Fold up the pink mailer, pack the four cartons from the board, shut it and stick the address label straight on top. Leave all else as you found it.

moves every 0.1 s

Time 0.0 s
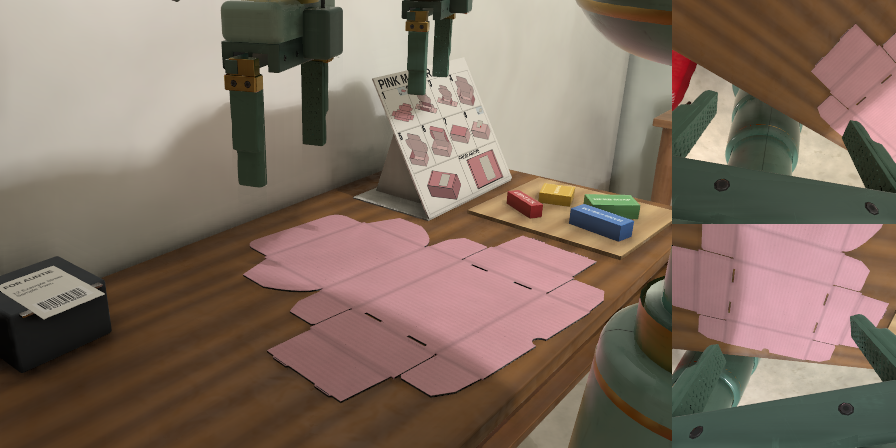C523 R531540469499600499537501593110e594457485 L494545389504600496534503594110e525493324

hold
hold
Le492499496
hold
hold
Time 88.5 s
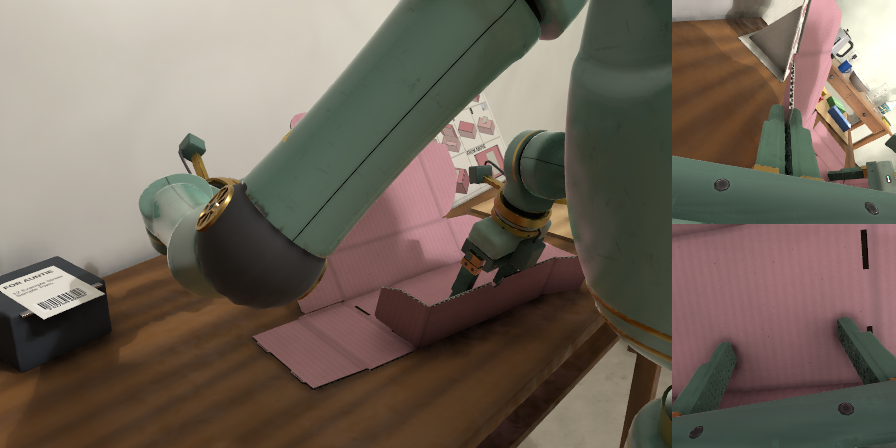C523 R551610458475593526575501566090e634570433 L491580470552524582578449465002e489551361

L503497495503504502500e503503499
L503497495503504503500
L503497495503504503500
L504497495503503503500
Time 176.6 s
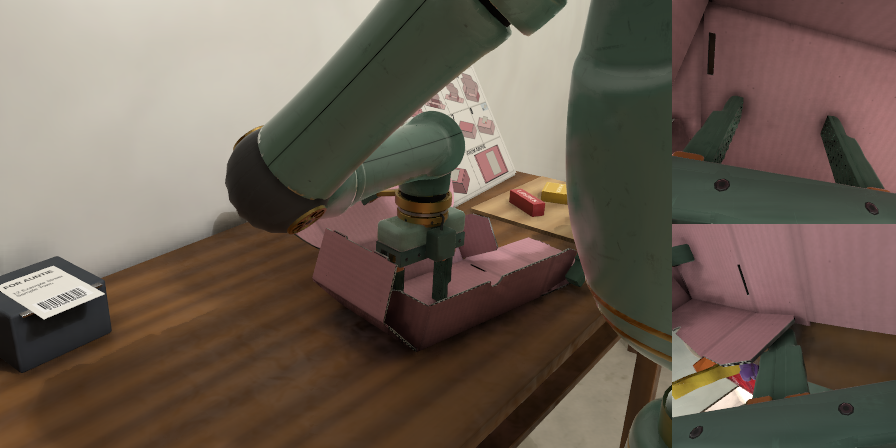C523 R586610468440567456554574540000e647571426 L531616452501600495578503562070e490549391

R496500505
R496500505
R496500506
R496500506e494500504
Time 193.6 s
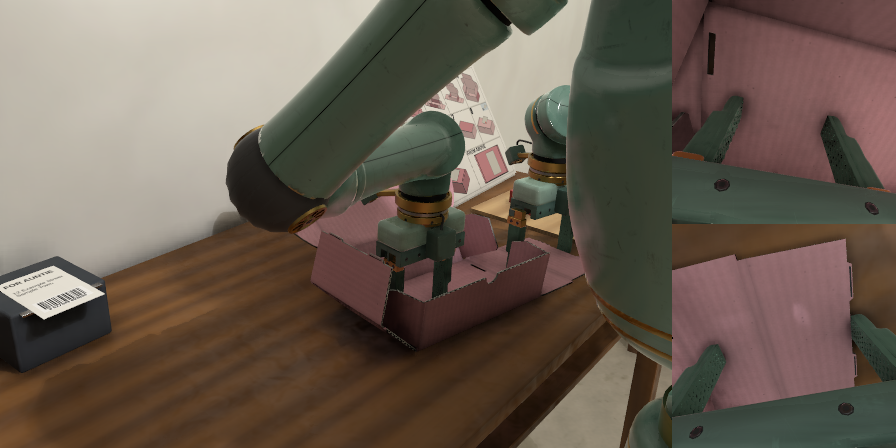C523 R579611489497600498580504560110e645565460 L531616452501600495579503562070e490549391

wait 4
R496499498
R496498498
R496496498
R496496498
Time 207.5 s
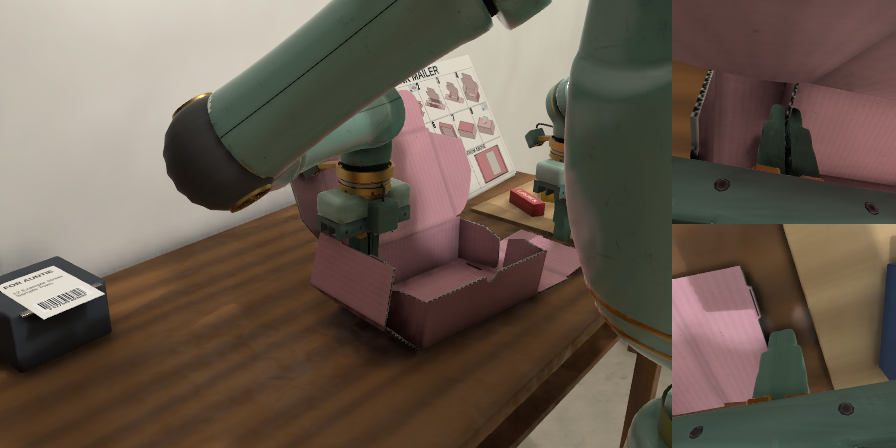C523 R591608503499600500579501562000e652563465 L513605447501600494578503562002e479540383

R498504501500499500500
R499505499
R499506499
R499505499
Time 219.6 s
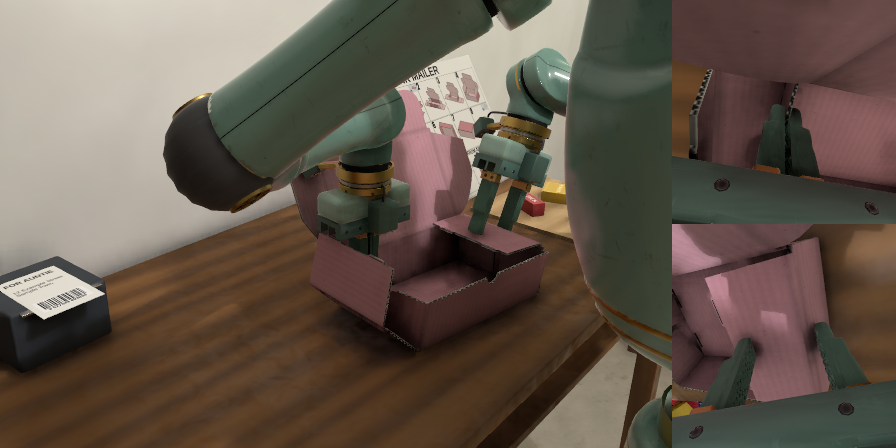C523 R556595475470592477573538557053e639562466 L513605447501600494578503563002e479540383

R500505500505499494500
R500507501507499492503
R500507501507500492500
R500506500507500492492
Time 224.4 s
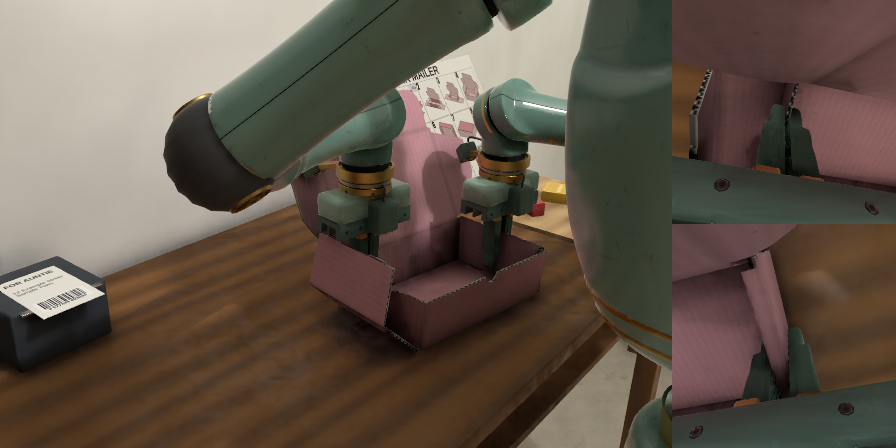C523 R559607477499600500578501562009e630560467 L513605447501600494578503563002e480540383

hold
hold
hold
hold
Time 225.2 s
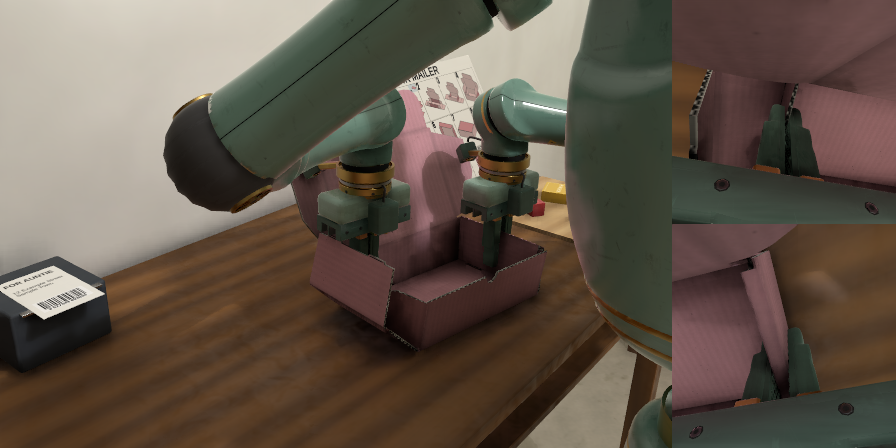C523 R559607477499600500578501562009e630560467 L513605447501600494578503563002e480540383

hold
hold
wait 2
R500504500
R500507500
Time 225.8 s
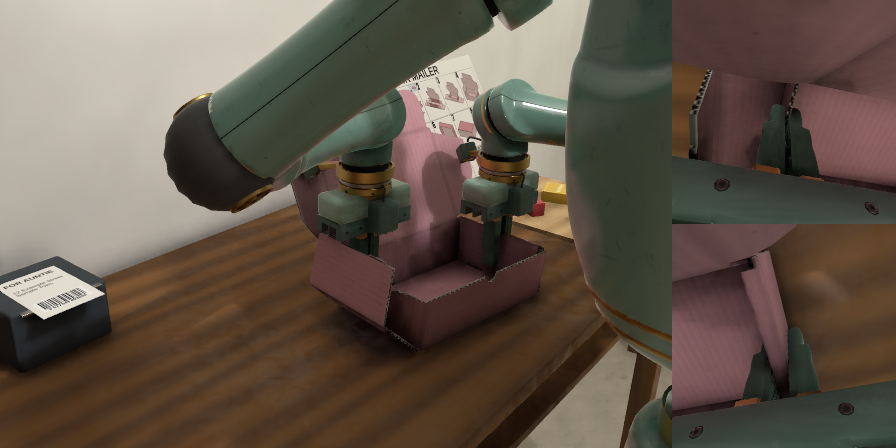C523 R559607477499600500578500562009e630560467 L513605447501600494578503563002e480540383

R500509500
R501510500499499500495
R501509500499499500495
R501509500
R501510500
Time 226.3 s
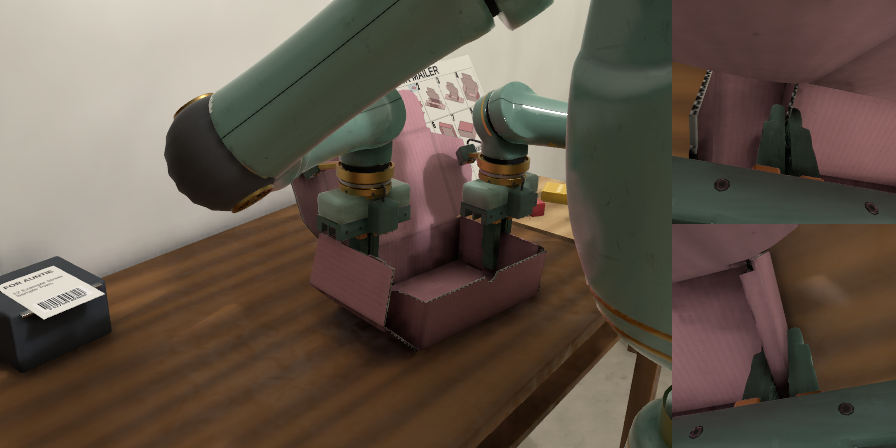C523 R559608478499600500578501563009e630560467 L513605447501600494578503562002e480540383

R501511500
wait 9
L500504500
hold
L500503500
hold
hold
hold
L500504500
hold
hold
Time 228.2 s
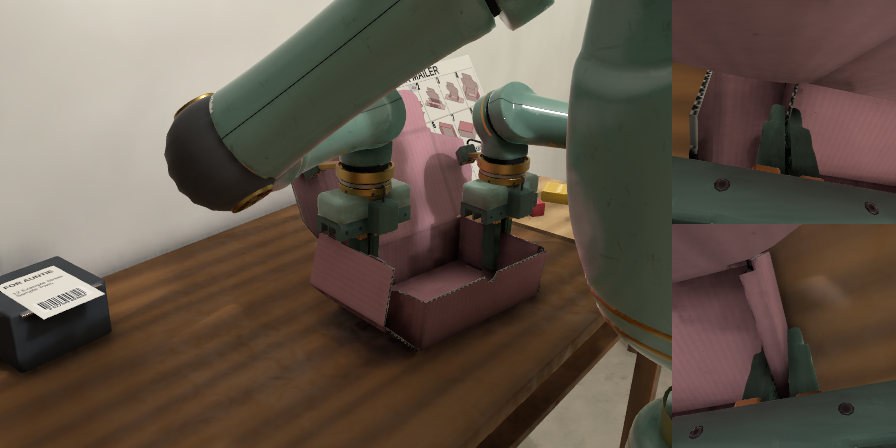C523 R559608478499600500578501563009e630560467 L513605447501600494578503562002e480540383

R500502500500500500507 L500503500
R501503499
hold
hold
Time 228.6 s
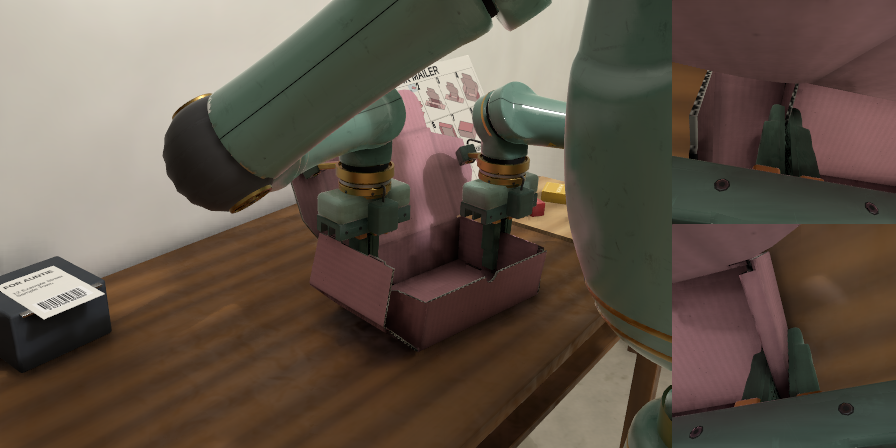C523 R559608478499600500578501563009e630560467 L513605447501600494578503562002e479540383

R500503500503500503500
R500503501507500506500
R499502502510499508500
R498502503511499509500
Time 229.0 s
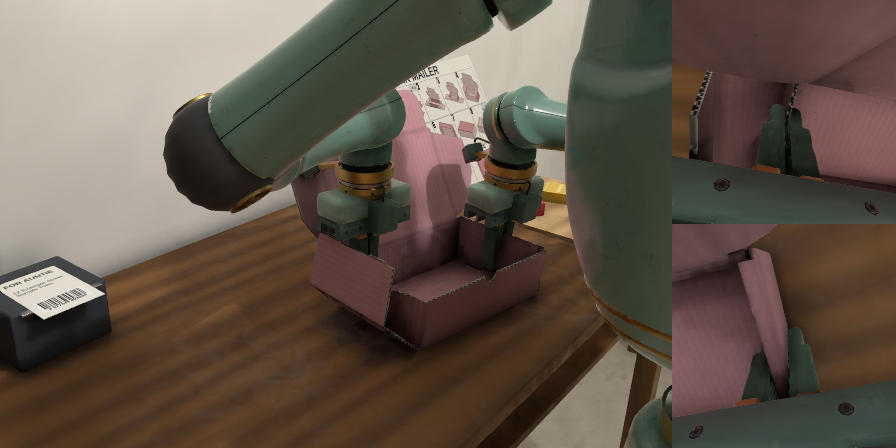C523 R559608478492599509578501563009e634561466 L513605447501600494578503562002e479540383

R498501503511500509500
R498501503511500510500
R498500503512500510500
R498500503512501510500
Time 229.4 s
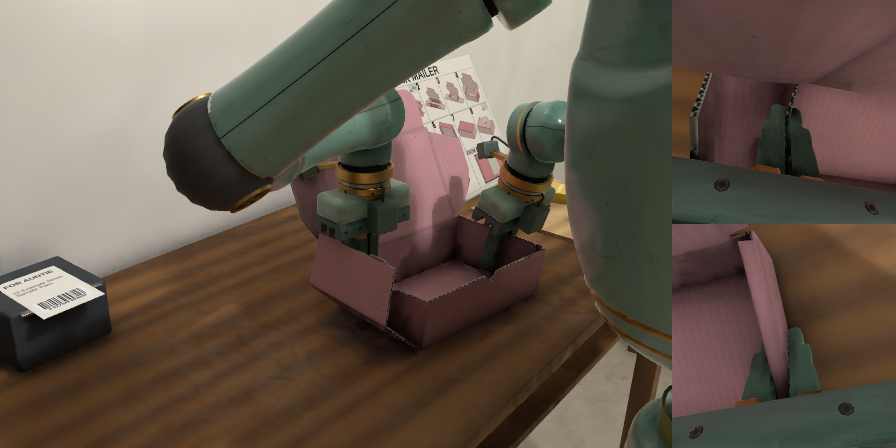C523 R559608478479595524577501564009e641563465 L513605447501600494578503562002e479540383

R498500503511501509500
R498499502510501508500
R498499502510501508500
R498498502510501508500
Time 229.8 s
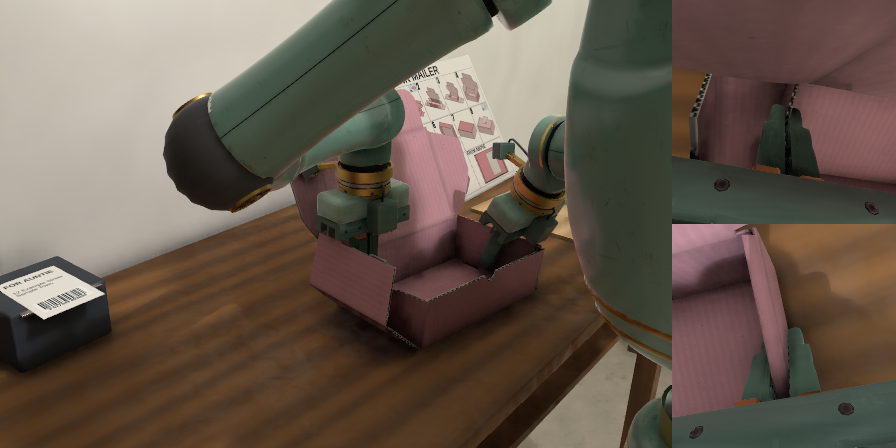C523 R559608479468588537577501564009e646563464 L513605447501600494578503562002e479540383

R498499502
R499499501503501502500
hold
hold
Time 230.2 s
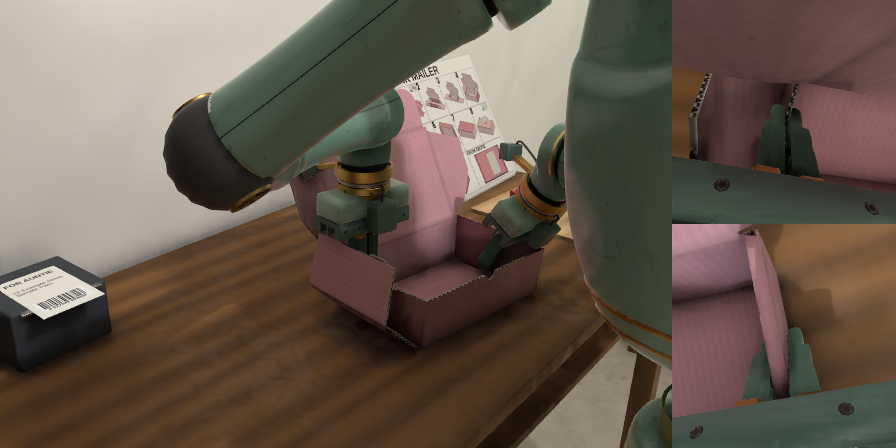C523 R559608479465584541577501564009e648563464 L513605447501600494578503563002e479540383

R499500501
R499503501
R499506501
R499508500
R500511500
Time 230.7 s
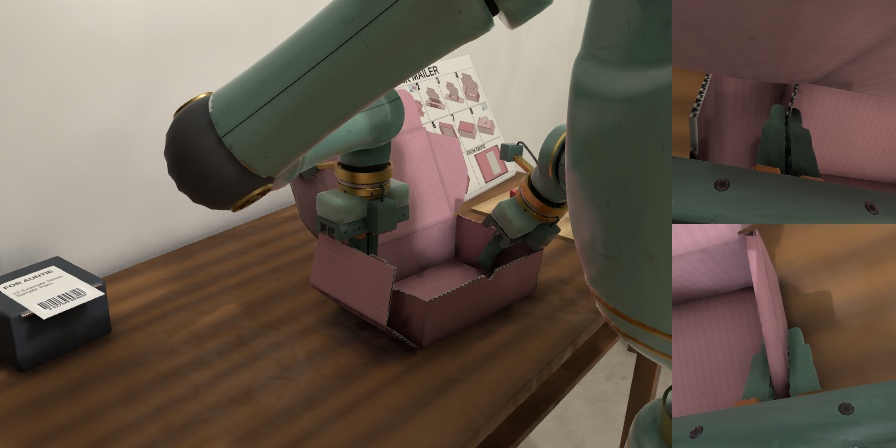C523 R559608479464583542577501564009e648563464 L513605447501600494578503563002e479540383

R500512500
R500512500
R500512500
R500512500
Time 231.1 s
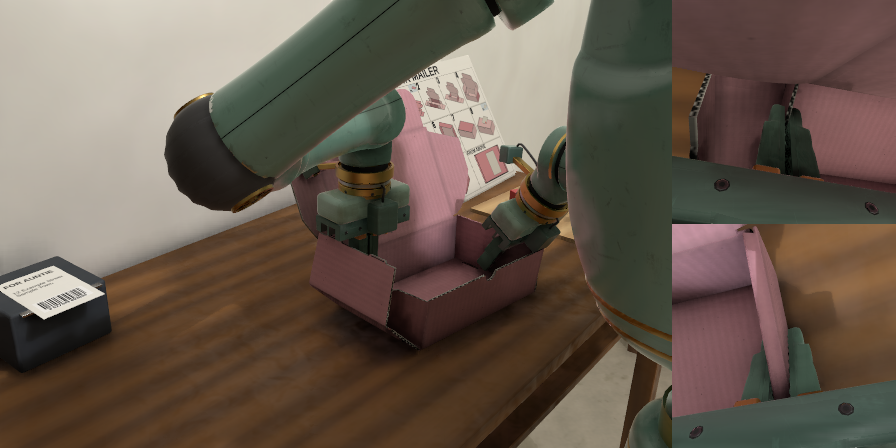C523 R559609479464584542577501564009e648563464 L513605447501600494578503563002e480540383

R500513500 L501503500
hold
hold
hold
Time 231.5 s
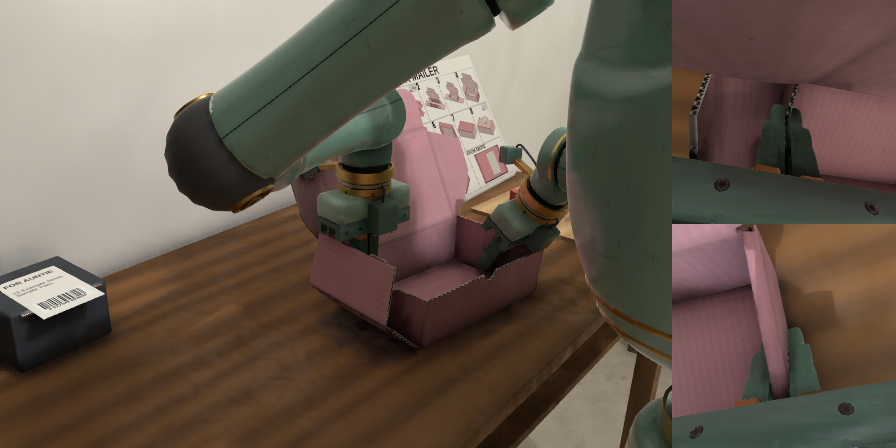C523 R559609479465584541577501564009e648563464 L513605447501600494578503563002e480540383

R499513500
hold
hold
hold
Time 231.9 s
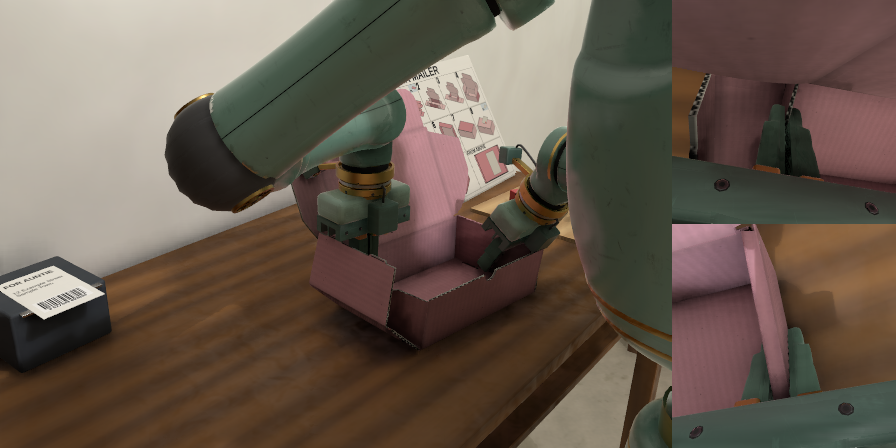C523 R559609479465584541577501564009e648563464 L513605447501600494578503563002e480540383

hold
hold
hold
hold
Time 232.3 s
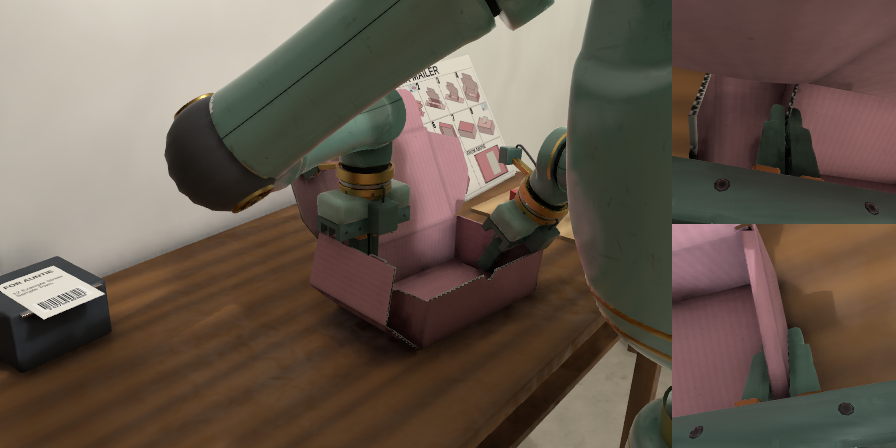C523 R559609479465584541577501564009e648563464 L513605447500600494578503563002e480540383

hold
hold
hold
hold
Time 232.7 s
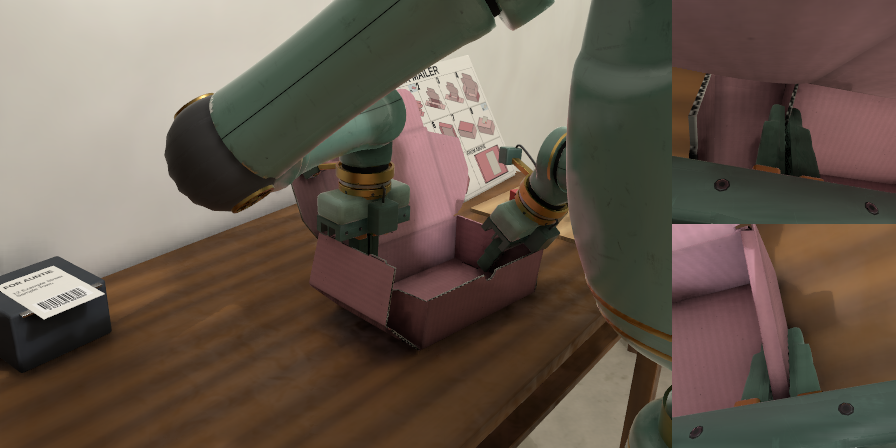C523 R559609479465584541577501564009e647563464 L513605447501600494578503563002e480540383

hold
hold
hold
hold
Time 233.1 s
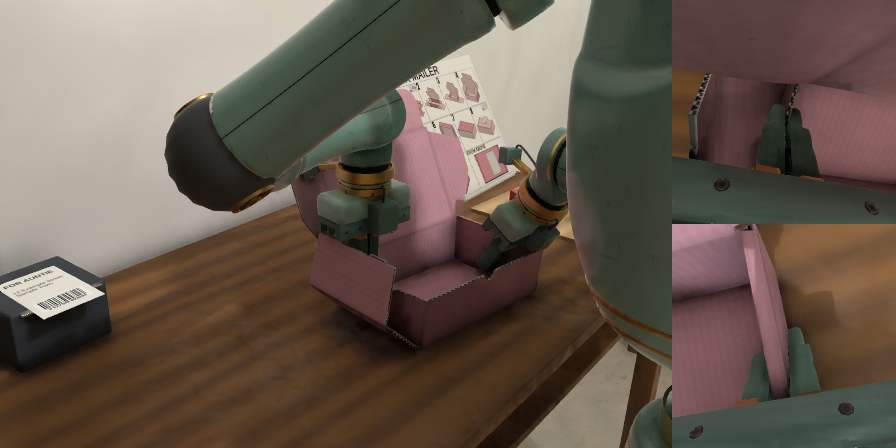C523 R559609479465584541577501564009e647563464 L513605447501600494578503563002e480540383

R499512500501501501515
R499513500
R499513501502500501487
R500513501
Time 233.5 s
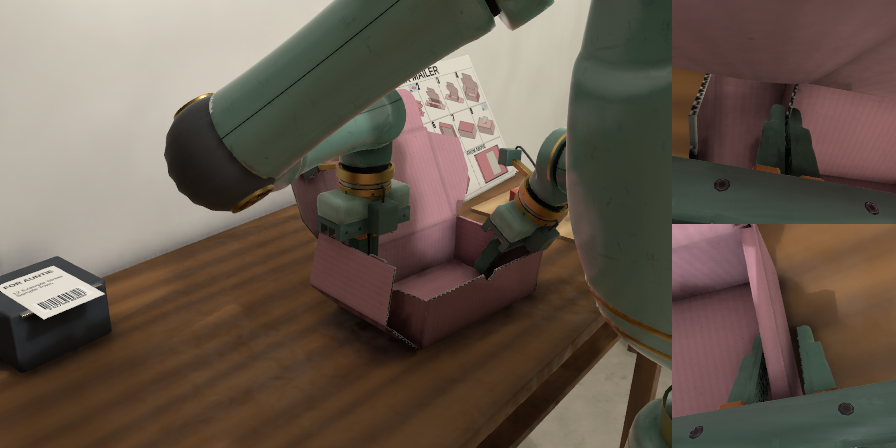C523 R558610479465585540577502564020e648563464 L513605447501600494578503563002e480540383

R500513501502501500500
R500514501 L501504500
hold
R499514502 L501503500
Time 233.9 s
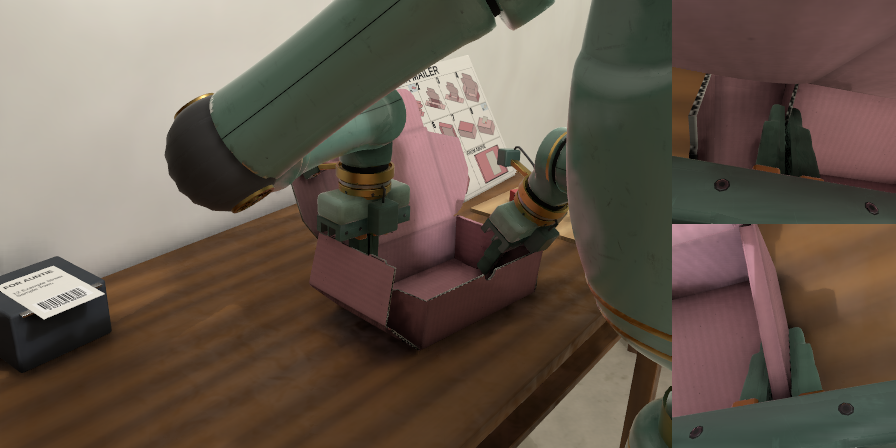C523 R559610478466585540577501564011e647563464 L513605447500600494578503563002e480540383

R499514502503501502500
hold
L501504500
hold
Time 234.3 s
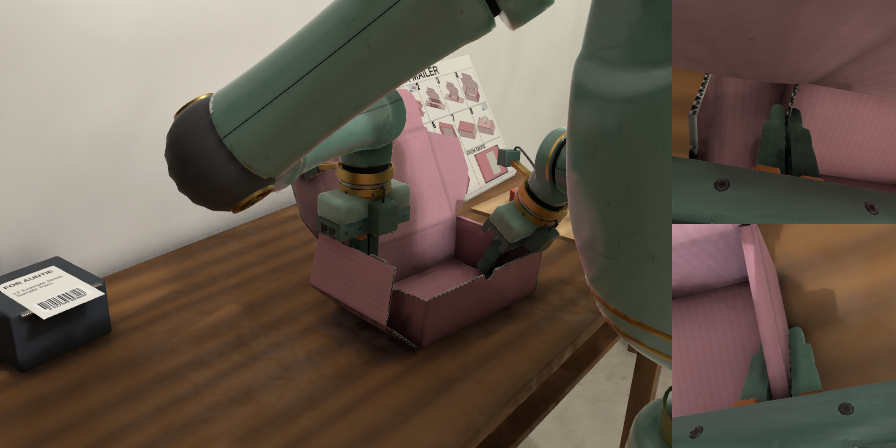C523 R559610478466585540577502564011e647563464 L513605447500600494578503563002e480540383

L501503500
hold
hold
L501504500
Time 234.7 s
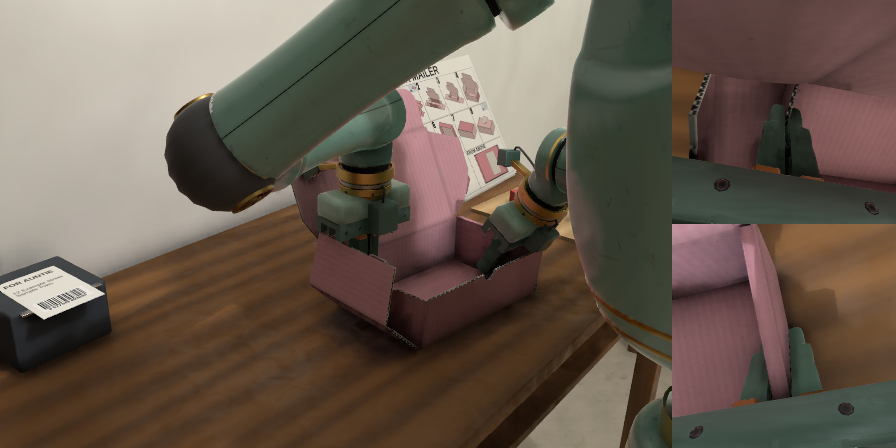C523 R559610478465585540577502564011e647563464 L513605447500600494578503563002e480540383

hold
L501503500
hold
hold
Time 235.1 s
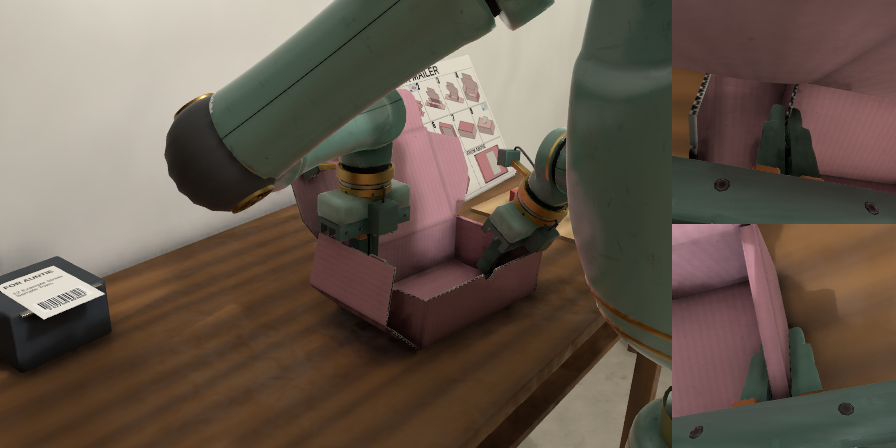C523 R559610478465585540577502564011e647563464 L513605447500600494578503563002e480540383

R499513502503501502489 L501504500
R499510502
R499508502
R499507501 L501503500
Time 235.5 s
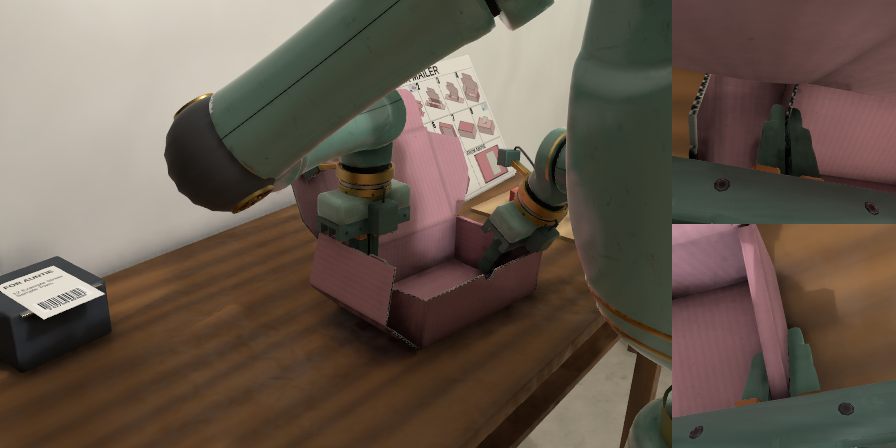C523 R559610479466585540577501564009e647564464 L513605447500600494578503563002e480540382

R499506501503501502500
hold
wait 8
L500500500499500499520
L501500500499501499500
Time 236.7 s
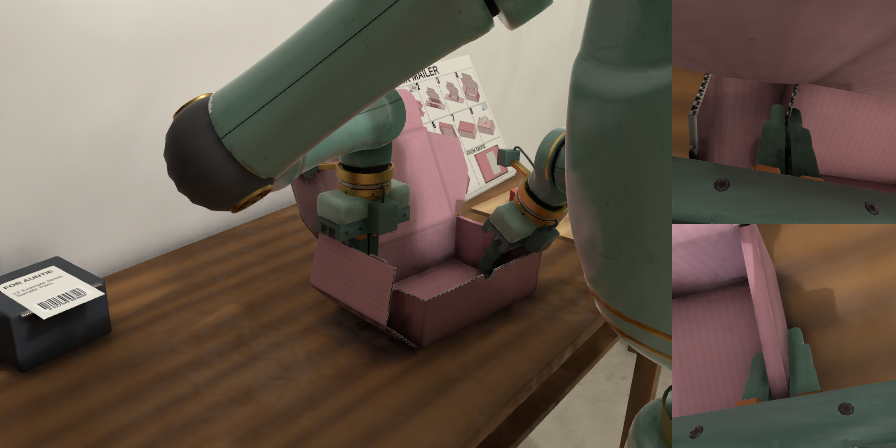C523 R559610479466585540577501564009e647564464 L513605447501600494578503563002e479540383

hold
L501499500
L500491500500499499500
L500482500
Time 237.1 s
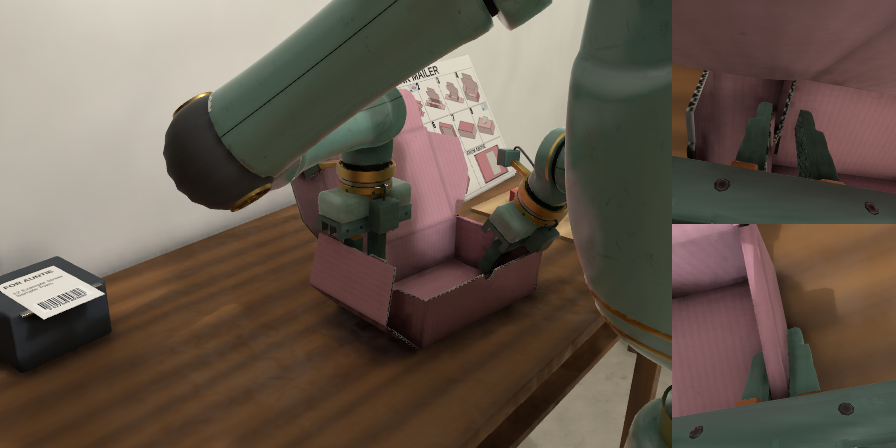C523 R559610479466585540577501564009e647564463 L513604447501600493578503562022e479540383

L500477500500498499500
L500476499
L500476499
L500477498500499500506
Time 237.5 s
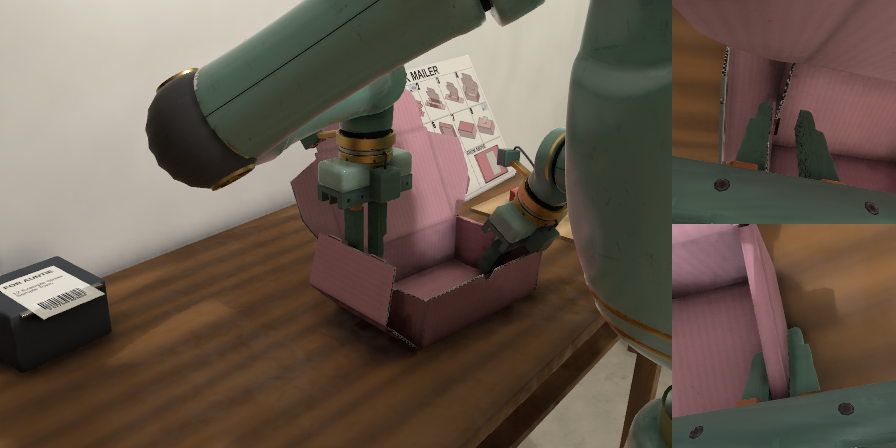C523 R559610479466585540577501564009e647564463 L514594447502600494577502564022e476535383

L499478496
L498479494499499500500
L497482491
L495485488499500500506
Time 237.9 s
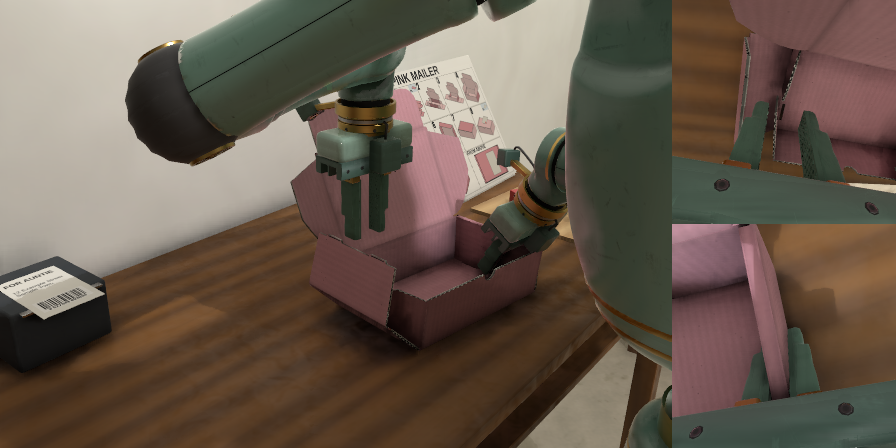C523 R559610479466585540577501564009e647564463 L513585444502600494576503565028e473530382

L492490486
L489495484500500499507
L487499482
L485500481500500500507
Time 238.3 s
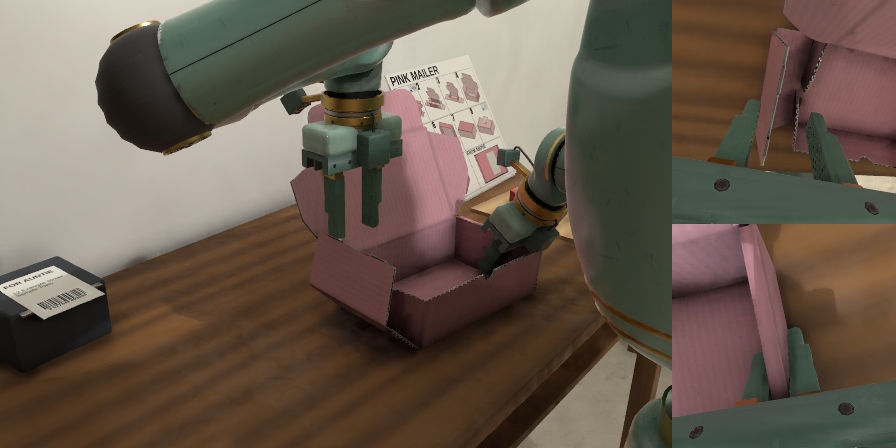C523 R559610479466585540577501564009e647564464 L509582438503600494576502565041e470525375

L485502481
L486504483500500500505
L488509485
L490512488
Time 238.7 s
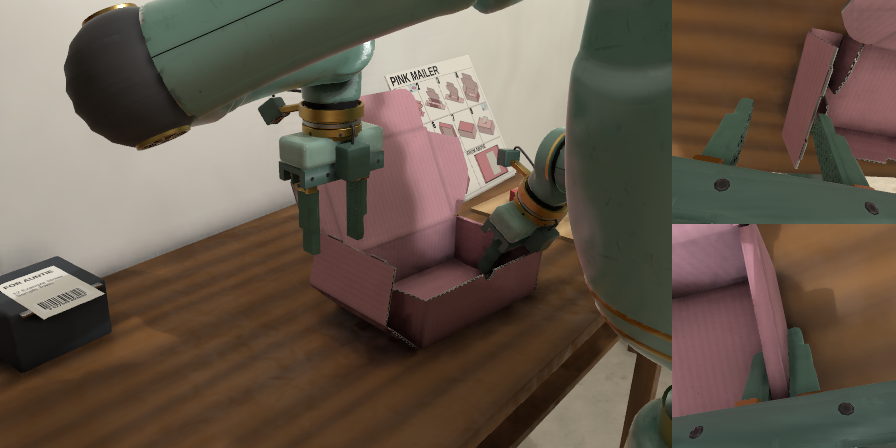C523 R559610479466585540577501564009e647564464 L503584430503600494576502565053e468522365

L493516491
L495518494
L497512497
L499504500500500500505
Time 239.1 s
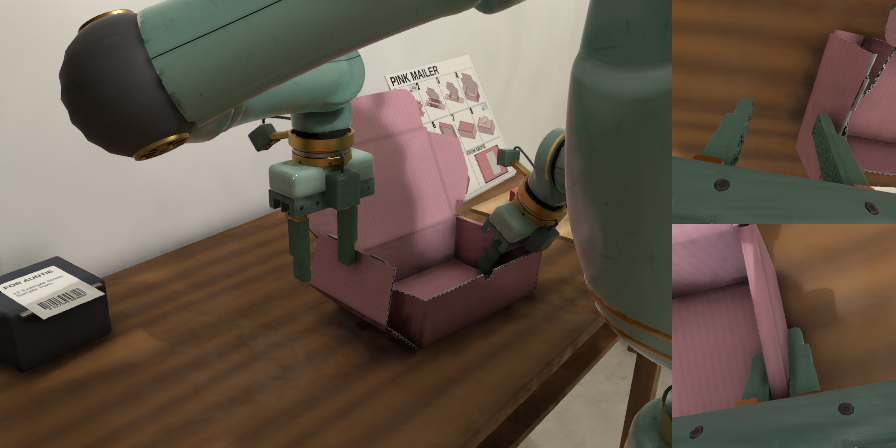C523 R559610479466585540577501564009e647564464 L501590427503600494576502565053e469523362

hold
L500500500500500500497
hold
hold
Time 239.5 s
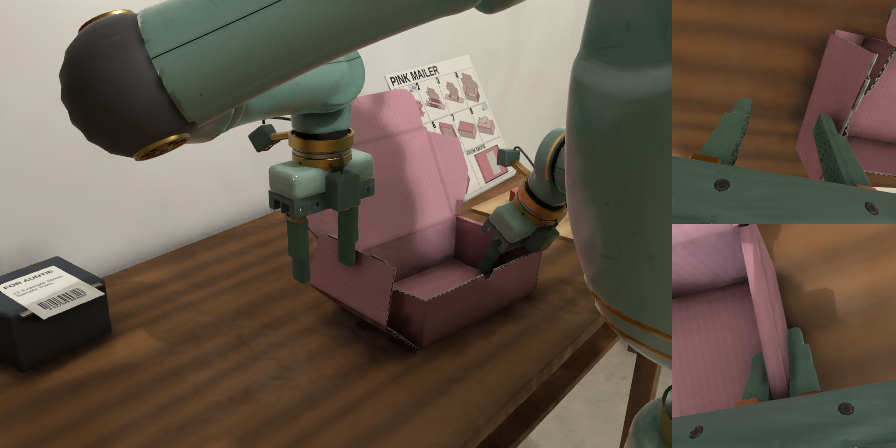C523 R559610479466585540577501564009e647564463 L501590427502600494576502565055e469523362

hold
L501500501
L502499503
L503498504
L504498504
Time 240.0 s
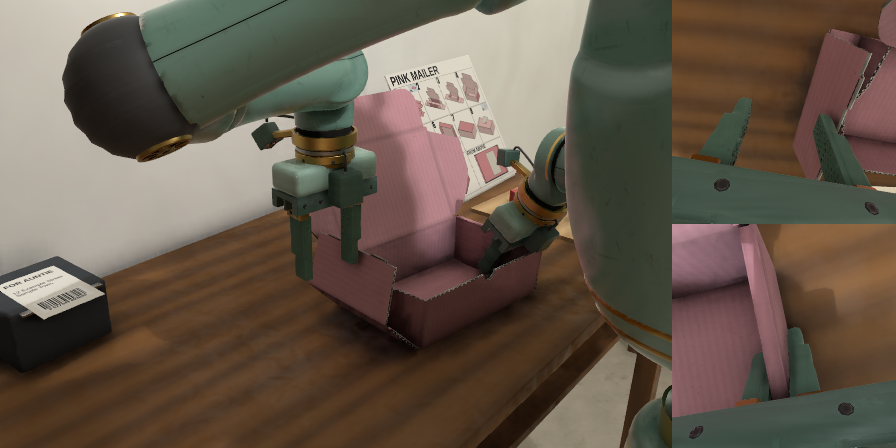C523 R559610479466585540577501564009e647564463 L502589428502600494576502565055e469523363

L504498504
L504498504
L504498504500500500503
L504499504
